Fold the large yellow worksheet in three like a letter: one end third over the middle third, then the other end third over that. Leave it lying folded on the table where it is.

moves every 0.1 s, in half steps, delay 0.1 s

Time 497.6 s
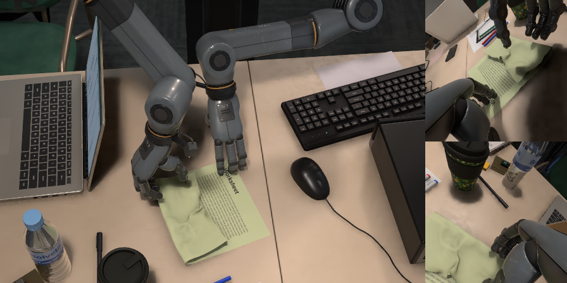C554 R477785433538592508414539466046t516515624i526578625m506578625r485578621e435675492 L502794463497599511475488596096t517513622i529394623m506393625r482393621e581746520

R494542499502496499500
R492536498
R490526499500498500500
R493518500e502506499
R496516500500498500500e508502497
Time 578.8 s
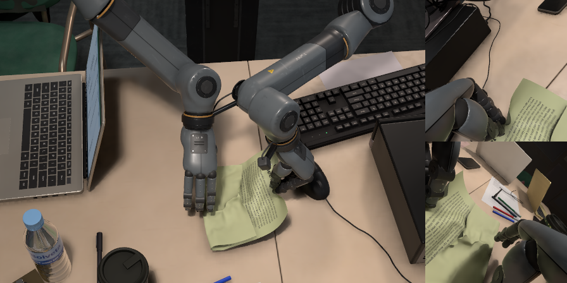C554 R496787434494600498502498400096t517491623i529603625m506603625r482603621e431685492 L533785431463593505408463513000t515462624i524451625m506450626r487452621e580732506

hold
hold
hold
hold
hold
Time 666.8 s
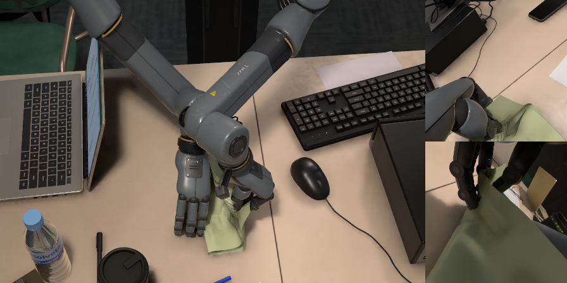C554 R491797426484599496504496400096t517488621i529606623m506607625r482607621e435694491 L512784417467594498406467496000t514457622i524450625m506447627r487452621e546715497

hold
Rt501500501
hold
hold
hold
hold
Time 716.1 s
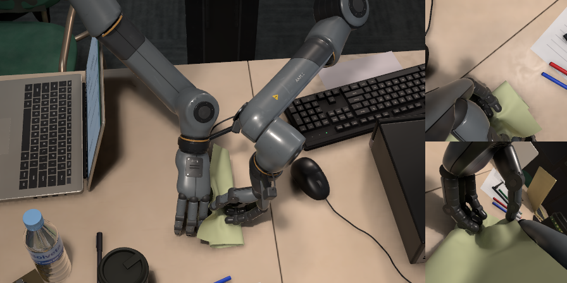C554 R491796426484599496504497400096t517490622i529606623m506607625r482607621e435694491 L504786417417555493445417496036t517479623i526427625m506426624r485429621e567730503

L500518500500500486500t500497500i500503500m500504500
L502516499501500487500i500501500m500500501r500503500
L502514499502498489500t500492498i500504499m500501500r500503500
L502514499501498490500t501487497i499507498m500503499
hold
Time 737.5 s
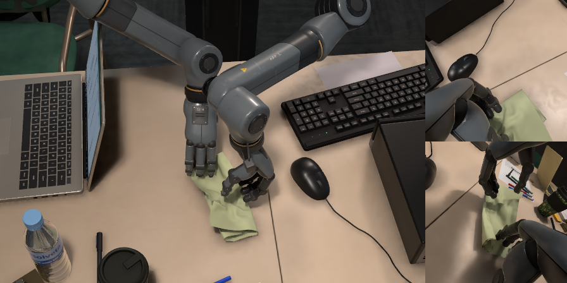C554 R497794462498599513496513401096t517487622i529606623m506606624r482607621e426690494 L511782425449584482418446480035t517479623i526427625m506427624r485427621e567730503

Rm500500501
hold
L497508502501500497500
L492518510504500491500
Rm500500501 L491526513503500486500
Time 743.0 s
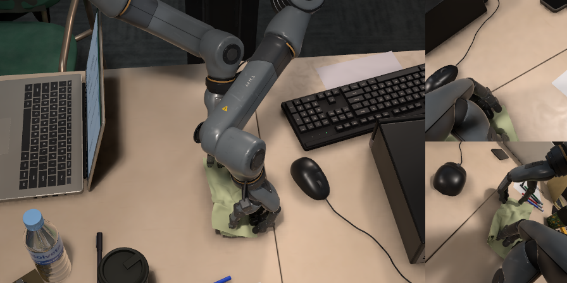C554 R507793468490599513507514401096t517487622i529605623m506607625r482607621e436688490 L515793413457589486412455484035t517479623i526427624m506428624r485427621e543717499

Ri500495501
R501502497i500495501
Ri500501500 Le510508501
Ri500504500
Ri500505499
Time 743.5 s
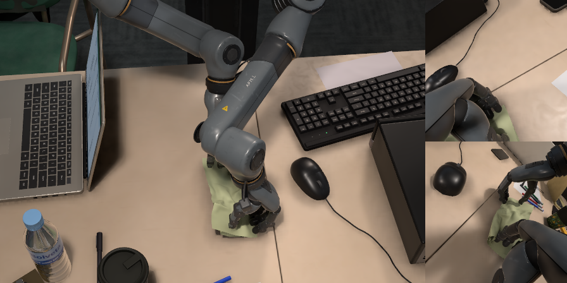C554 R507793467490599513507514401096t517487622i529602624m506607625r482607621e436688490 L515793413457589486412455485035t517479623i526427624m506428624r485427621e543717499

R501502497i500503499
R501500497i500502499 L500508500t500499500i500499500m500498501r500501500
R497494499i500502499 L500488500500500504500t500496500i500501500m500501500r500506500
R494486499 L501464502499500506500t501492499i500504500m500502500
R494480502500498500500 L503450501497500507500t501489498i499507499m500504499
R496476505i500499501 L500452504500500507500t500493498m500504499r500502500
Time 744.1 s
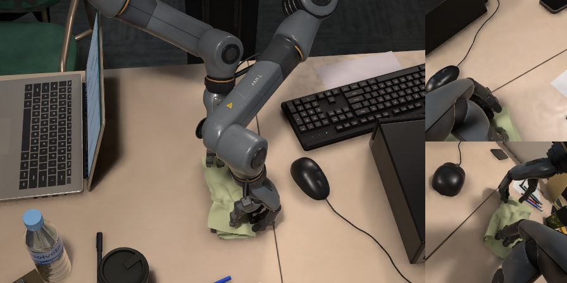C554 R506792467490599513507514401096t517487622i529607623m506607625r482607621e435687491 L515790413455588486413454485030t517475623i526428624m506428625r486432621e551720498

R496476505500496500500 L499464506500502507500t499504501i500499500m500501500r500499500
R495476503499496498500 L498476508499504510500t499505502i500499501m500501501
R498474504499496498500 L495484515499504513500t500502501m500499500
R499472506499496498500e489474505 L493488523498506515500t500500501m500502500r500501500
R499472506499496498500 L488490534496506517500t500499500m500501500
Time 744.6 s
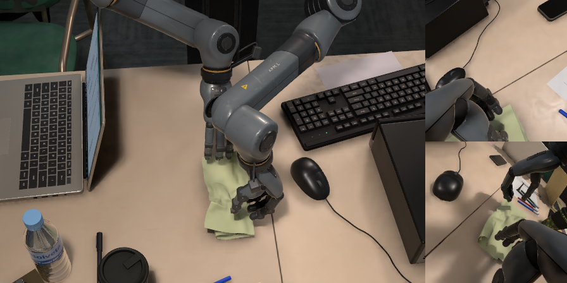C554 R505785468490599512510513401096t517487622i529606623m506607625r482607621e431683492 L514781415448584486417446487026t517474623i525432625m506431625r486432621e562723499

R499472506499496498500 L484492541496506517500t501494499i500503499m500502500r500503500
R500482504 L479496549498506515500t500499500i500501500m500501500e545534526
L479498549500506514500t500496500i500502500
L487500532499504510500t500501500m500502500
L495500510500502504500t500498500m500501500
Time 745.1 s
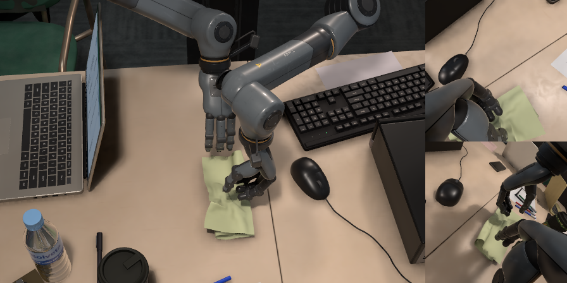C554 R505780469491599511513512402096t517487622i529606623m506607625r482607621e429679493 L509779426436575486425435493020t517470623i525433624m506433624r486435621e573732505

Lt500502500m500501500
Lm500501500
hold
hold
hold
R499498503
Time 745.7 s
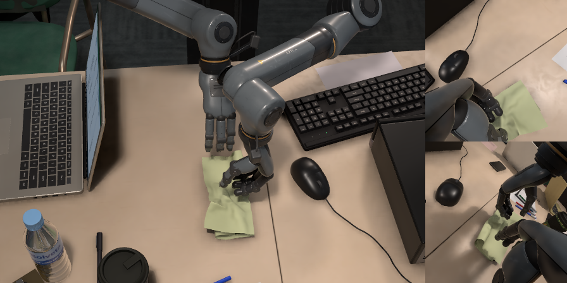C554 R505780469491599511513512402096t517487622i529606623m506607625r482607621e429679493 L508778428434574487426433493020t517471623i525435624m506435624r486435621e574733506

hold
hold
hold
R502502499500502500500 L493514504501504497500
R503506498500504500500 L485530507500510496500
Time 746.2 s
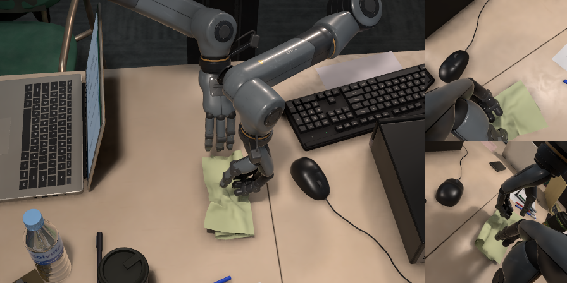C554 R505779469491599511512512402096t517487622i529606623m506607625r482607621e429679493 L508779428434574487426433494020t517471623i525435624m506435624r486435621e574733506

R503508498502506499500 L483534506500512496500
R503508498501506497500 L485532507501510494500
R504508500499506498500 L490530504501508494500
R504510500 L494528502500506496500
R504510500500504500500 L497526502499506498500
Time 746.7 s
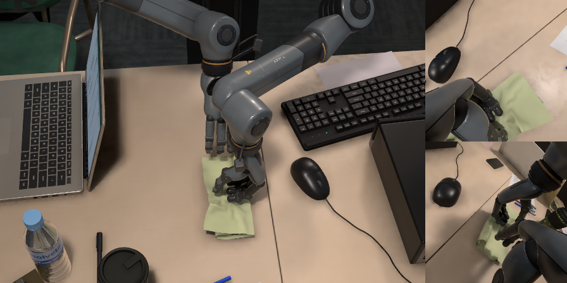C554 R506781469493599512508512401096t517487622i529606623m506607625r482607621e430681492 L505788429437577494422437500020t517471623i525435624m506435624r486435621e570733506

R504510500 L500526500499504498500
R503512501 L502526499
R503514501 L500524500501500497500
R506514501 L498518501m500498501
R507514500 Li500498501m500496502r500499500
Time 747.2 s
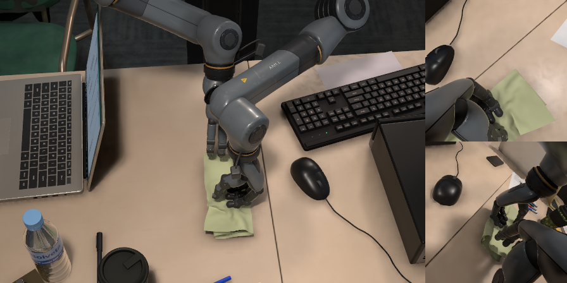C554 R507785469493599512506512401096t517487622i529606623m506607625r482607621e432683492 L505793429439579495421439502017t517471623i525436624m506438623r486436621e568734506

R511514498 Lm500495502
R514514500e516510495
R517514501e519506493 Lm500494502
R516514499 Li500497500r500498500
R515514498 Lm500493502
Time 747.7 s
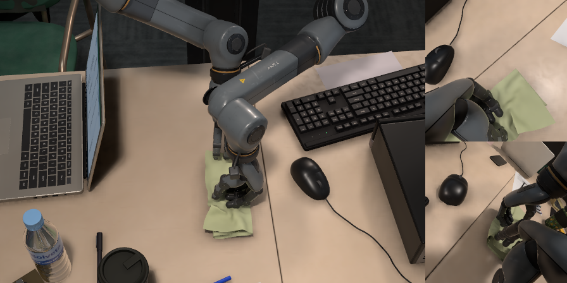C554 R511788469493599512506512401096t517487622i529606624m506607625r482607621e435686490 L505793429439579495421439502018t517471623i525436625m506438624r486435621e567734506

R513514499 Li500497501
R512514500i500501500 Lm500492502
R512514500 Li500497501m500492503
R511512498 Lr500501500
R509510499 L501510502m500492503
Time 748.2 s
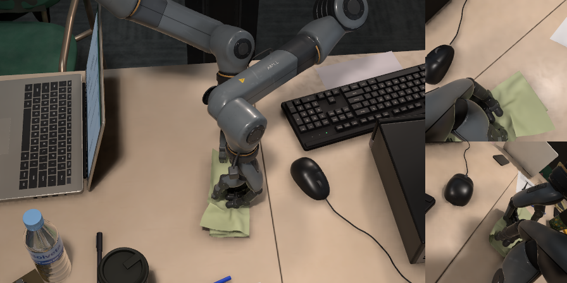C554 R514792469493599512506512401096t517487622i529605624m506607625r482607621e440690490 L504793429439579495421439503019t517471623i525435625m506436624r486434621e567734506

R504510500i500502499
R503508501
Ri500503499 Lm500492502
hold
Ri500504499 Lm500491502
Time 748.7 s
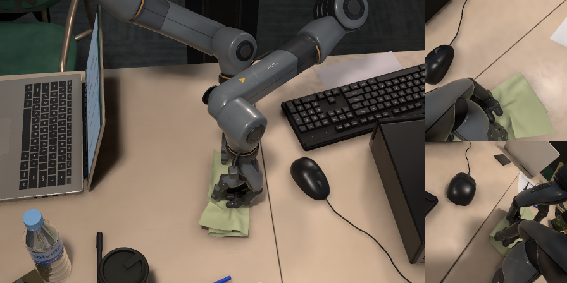C554 R515793470493599512506512401096t517487622i529605624m506607625r482607621e440691490 L504793429439579495421439503019t517471623i525435625m506436624r486435621e567734506

Rm500500499 Lm500491503
hold
Lm500490503
R501502494
Rm500500501 Li500499500
Ri500503499
hold
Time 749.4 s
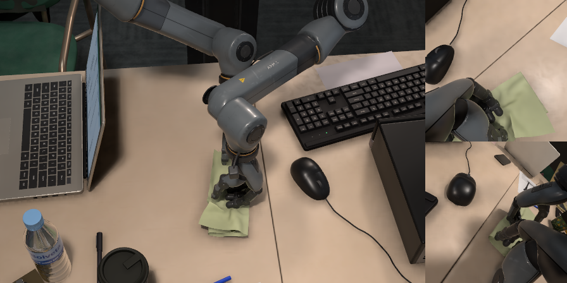C554 R515793469493599512506512401096t517487622i529606624m506607625r482607621e440691489 L504793429439579495421439503019t517471623i525435625m506436624r486435621e567734506

hold
Ri500503499 Lm500490503
R499498498500498500500
R497490499500494500500 Li500499500
R497486499502490499500
R498490501502490499500 Lm500489503
R501496502500490500500
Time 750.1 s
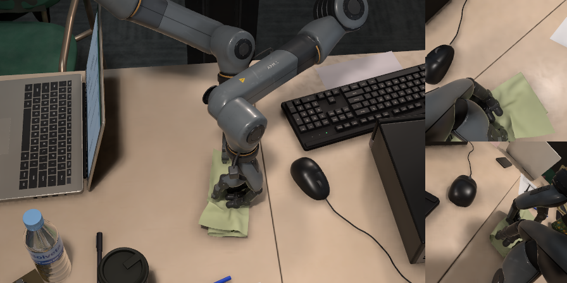C554 R514792470493599512510512401096t517487622i529608623m506607625r482607621e439690490 L504793429439579495421439503020t517471623i525435625m506436625r486435621e567734506

R506500501500490500500i500499500
R508504502500490500500
R510506501500492500500e512496497
R510510501500492500500e511498498 Li500500501
R509514499500492500500i500500501 Li500500501
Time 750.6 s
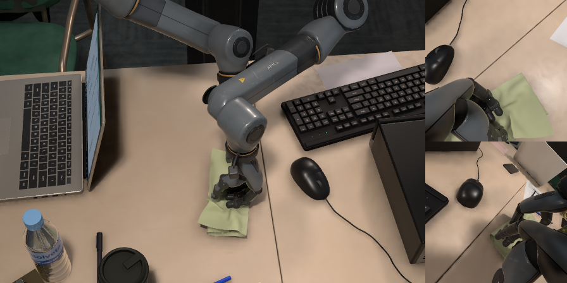C554 R515792470492599511519512402096t517487622i529607623m506607625r482607621e439689490 L504793429439579495421439503020t517471623i525434625m506435625r486435621e567734506

R506518498502494499500 Li500501500m500489502
R504518500i500498501 Li500499499
R503516501
R503514501501498502500
R503514501 L503502501501500502500m500490502
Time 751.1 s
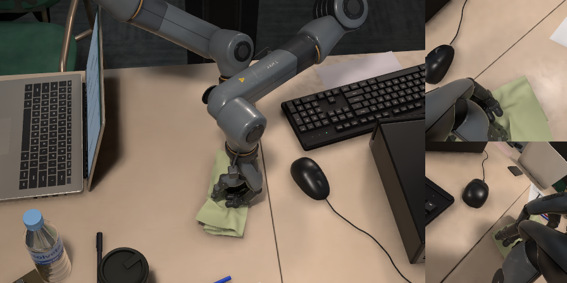C554 R517794470492599510522511403096t517487622i529607623m506606625r482607621e440691489 L504793429439579495421439503020t517471623i525435624m506435625r486435621e567734506

R501514502m500501500 L502486499
Ri500498501 L501466494m500493502
L498446494m500498501
Rm500502500 L495450489i500501500m500505499e505480485
L490470480m500508498
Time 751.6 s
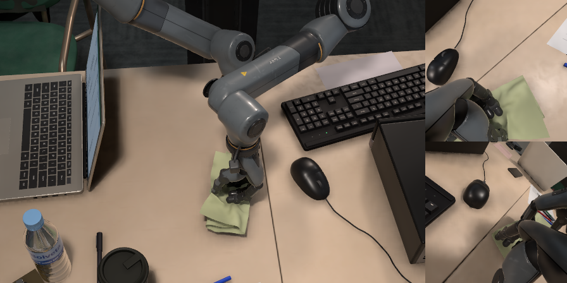C554 R518795470492599508523510403096t517487622i529606623m506606624r482607621e441691489 L504786429439579495421439502025t517471623i525434624m506426627r486435621e569733505

L482486471m500507498
Rm500502501 L475492464m500504499
L475500468
L484510482
R498512501 L493524493
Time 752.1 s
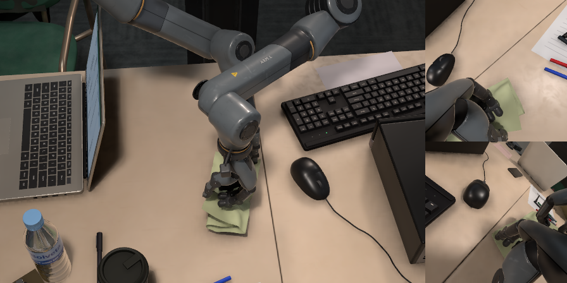C554 R517795470492599508523510403096t517487622i529606623m506606624r482607621e441692489 L499781422439579496421439502020t517472623i525435624m506434625r486435621e561726500

L498542497
L496550498
L498552497
Rm500503501 L499540498
L502524499
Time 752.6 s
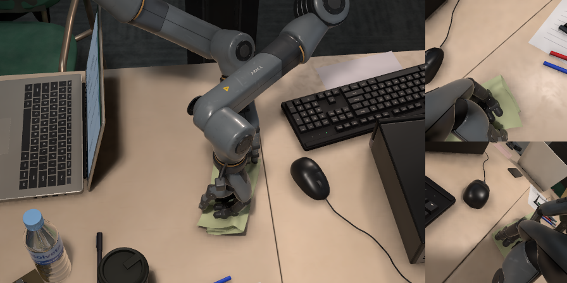C554 R518795470492599508523510403096t517487622i529606623m506606624r482607621e441692489 L498791421438579496421439503019t517472623i525435624m506435624r486435621e555726501

L502514499
Li500499501
Ri500498501 Lm500496501
Rm500503500 Lm500495502r500498500
Lm500494502
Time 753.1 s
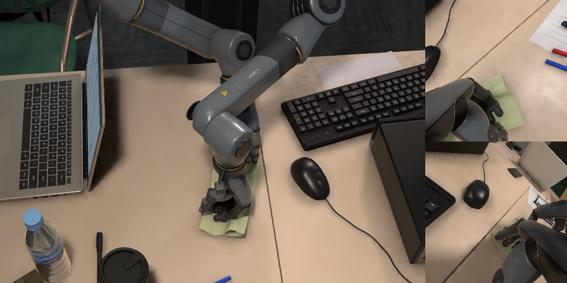C554 R518794470492599508523510403096t517487622i529606623m506607625r482607621e441692489 L498793421439579495421439503018t517471623i525436625m506438623r486436621e554727501

Li500498500r500497501
Lm500493502
R497508499 Li500498500
R496496500m500503499 Lm500492502
R492486498 Li500498500
R489480498i500502500m500500499 Li500498501m500492503
R485480498m500498500 L500510500499496503500m500491503
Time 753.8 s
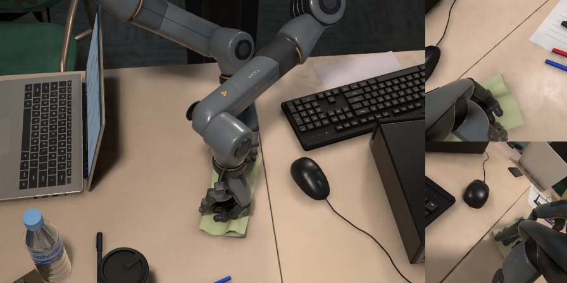C554 R517793470491599510523511403096t517487622i529604624m506609624r482607621e440690490 L498793421439579495421439503018t517471623i525435624m506438623r486435621e554727501

R479482497i500502499 L500510500499492506500i500498501
R477486498e482478505 L499512498499488506500m500491503r500499500
R477490498502502499500 L499512498499488506500m500491503
R477490498502504499500 L495512496500488507500
R478492495500506500500 L492514495500488507500m500491502
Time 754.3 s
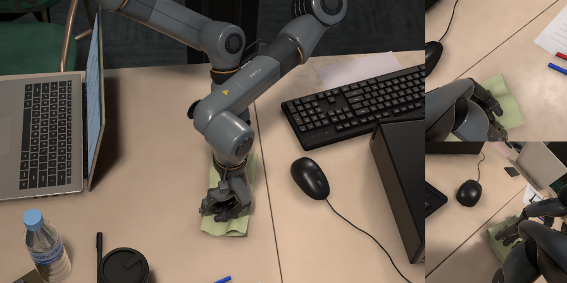C554 R511788471492599511522512403096t517487622i529606623m506608624r482607621e433685491 L498793421438577490422437497019t517471623i525435625m506436625r486434621e555728502

R478494495 L491514494500488507500r500501500
R479494497501504502500 L490514492500486507500m500491502
R478494495501504502500 L486514490500486507500i500499500m500490503
R479494497502504499500 L486514490497488507500
R478496495502504499500 L487514487497488507500i500500499
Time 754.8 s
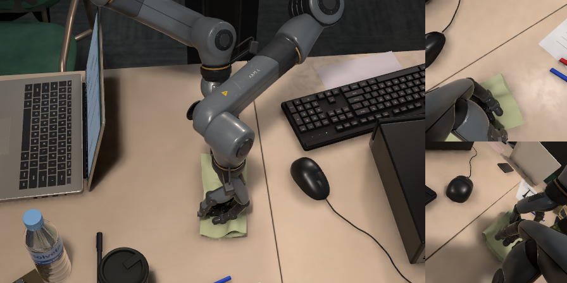C554 R505786470492599511518512402096t517487622i529606623m506608624r482607621e428683493 L496793418436575482426434488020t517471623i525434625m506436624r486435621e552727502

R478498495500504500500 L487514487498488508500
R478498495500506500500e492490505 L486514485500488507500m500490503
R479500497 L485514484500486507500
R481500496501504502500 L485514484498488508500i500501500
R483502496 L487514487497490507500
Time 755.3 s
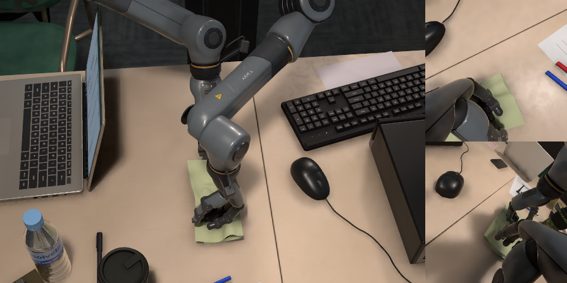C554 R500784470493599511515512402096t517487622i529606623m506608624r482607621e425681494 L494793415436573475429432481020t517471623i525434624m506436625r486435621e547724501

R491502496500502500500 L490514492
hold
R500502496 L495514496m500490502
R500502496
hold
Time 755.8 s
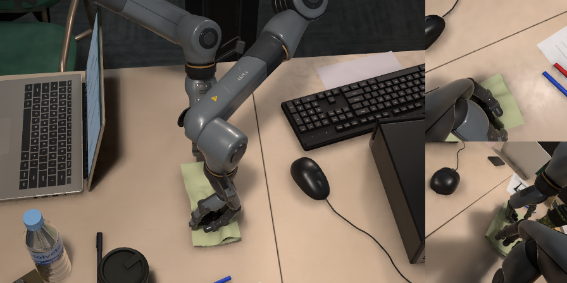C554 R498784470493599511513512402096t517487622i529606623m506608624r482607621e424681495 L492793414436572472431431479019t517471623i525435624m506436625r486435621e544722501

hold
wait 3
R507510477501496502500
R514516458499490503500 Lm500489503
R515520460498488504500
R512524471498490504500
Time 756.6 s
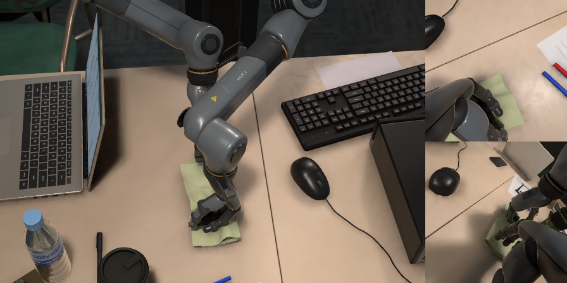C554 R499786466491599511516512402096t517487622i529606623m506608624r482607621e426682494 L492792414436572472431430479019t517471623i525435624m506435625r486435621e544722501

R508530483497494502500
R506534491498496501500e512520492
R505536497e515522493
R502534496e511524495
R501524497e504514500
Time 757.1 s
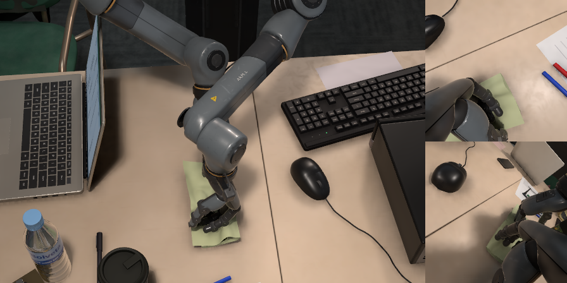C554 R502793462488599509521511403096t517487622i529606623m506608624r482607621e431687492 L492792414436572472431430479019t517471623i525435624m506435625r486435621e544722501

R499512498
R497496499
R495480503m500500501 Lm500490502
R495472510
R493476519
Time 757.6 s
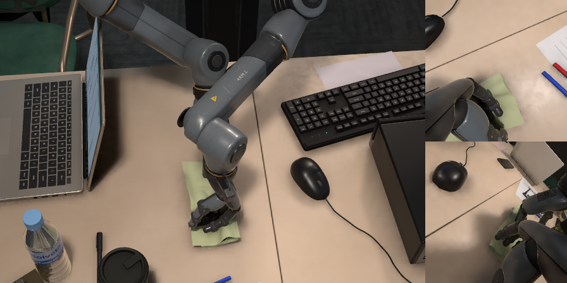C554 R502793462489599508521510403096t517487622i529606623m506607624r482607621e430687492 L492792414436572472431430479019t517471623i525435624m506435625r486435621e544722501

R494490520
R496506517
R501528509e508518497
R504540502e515526493
R503532498e513522494
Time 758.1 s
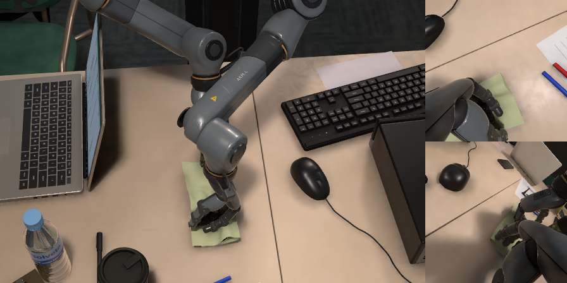C554 R501792467488599508521511403096t517487622i529606623m506607625r482607621e428686493 L492792414436572472431430479019t517471623i525435624m506435624r486435621e544722501

R501518497 L499512498t500501500i500499500
Rm500501500 L499494498m500489502
R499514498 L501474497501502502500m500489502r500499500
L502458496500504500500
L504452495499506498500t500502500i500498500m500499500r500498500e526490488
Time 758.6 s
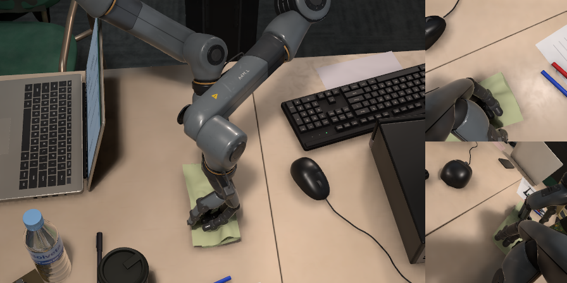C554 R502795467489599506521509403096t517487622i529605624m506606624r482607621e430689492 L492789413436572473431430479026t517472623i525434624m506425626r486434621e548723500

Rm500502500 L510466494501512497500m500506498
Ri500501499 L520484490503518498500t500503500i500497500r500497500
Ri500501499 L533494488503520498500r500498500
Ri500500499m500502501 L545496488501520497500t500502501i500498501m500501500r500498500
Ri500498501 L555496486501520497500t500502500
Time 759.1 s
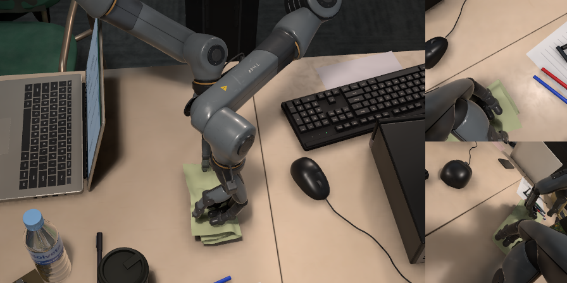C554 R502795467489599506521508403096t517487622i529606623m506606624r482607621e430689492 L497782412434573482427432489028t517475623i526431624m506430625r485431621e553721498

Ri500496502m500503501 L557498485501518497500t500501500i500499500r500499500
Ri499494502 L537500488501512497500
Ri499493502 L513502494
Ri499493502 L501502497
Ri499492502
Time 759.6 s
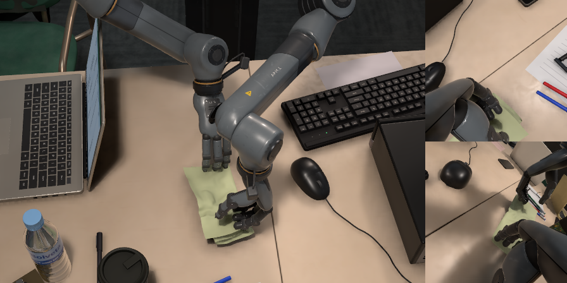C554 R502795466489599506521508403096t517487622i529602624m506606625r482607621e430689492 L507781410434575490425434497030t517476624i526430624m506430625r485430621e557720497

Ri499492502m500503500
Ri499492502
Ri499492502
Ri499491502m500503500 L498502497
hold
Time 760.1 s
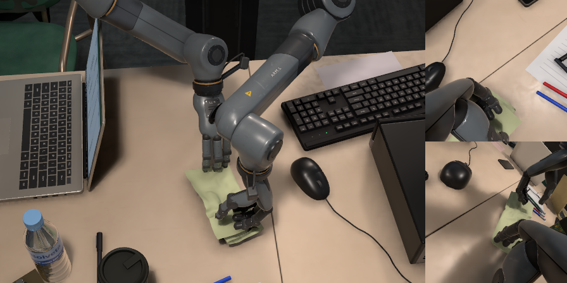C554 R502795466489599506521508403096t517487622i528600625m506607625r482607621e430689492 L507781410434575490425434496030t517476624i526430624m506430625r485430621e557720497

hold
Ri499491502
hold
R496514505 L502496499
L502486499
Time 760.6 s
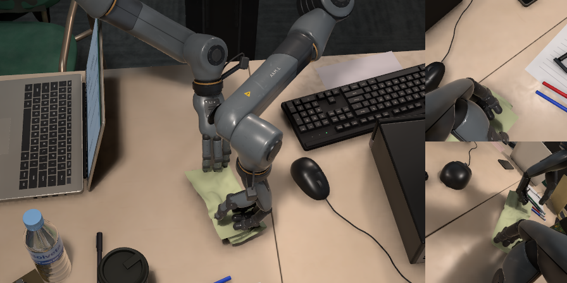C554 R502795466490599506521508403096t517487622i528599625m506607625r482607621e430689492 L507781410434575490425434496030t517476624i526430624m506430625r485430621e556720497

Rm500504499 L503484501501494497500
L507490503502484492500
L518500505506476487500
L531504508505470482500
Ri499492501m500498500 L537508510504468481500
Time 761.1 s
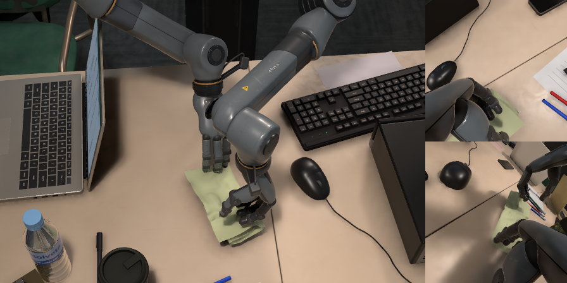C554 R502795466490599506521508403096t517487622i528599625m506610624r482607621e430689492 L510779411442579483422439485030t517476624i526430624m506430625r485430621e557720497

Ri499493501m500497500 L535510511504468481500
L526516507505474485500
L517530504
L510544501
Ri499492502 L510556501
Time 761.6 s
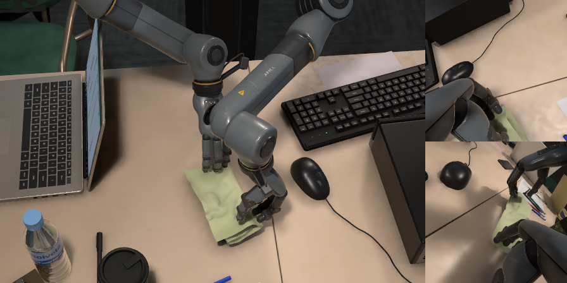C554 R502795466490599506521508403096t517487622i528599625m506608624r482607621e430689492 L518784413456586475420450466030t517476624i526430624m506430625r485430621e556721498

L507554500
L504544500
L503528498
Lm500499500
L497496499m500497501
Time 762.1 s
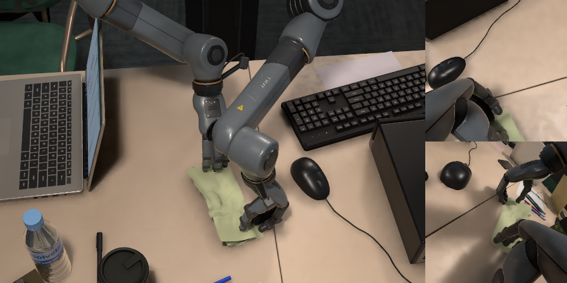C554 R502795466490599506521508403096t517487622i528599625m506608624r482607621e430689492 L519794413456586475420450467027t517476624i525432624m506433624r485430621e552722499

Ri499492501 L494470502i500497501m500496501r500499500e530502495
Ri499493501 L489450505
L483450514
L476468529500504500500
L475492549500508500500i500501500m500501500
